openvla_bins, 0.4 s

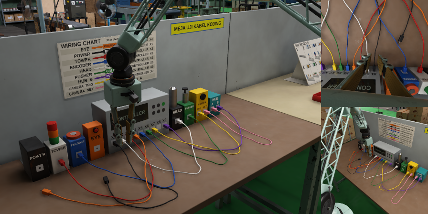R -144 123 1268, -2 89 45, -86 21 -47, 27. Base. Camera 1540, -2 -93 -37

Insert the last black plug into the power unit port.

99 154 67 132 142 137 39 128 128 128
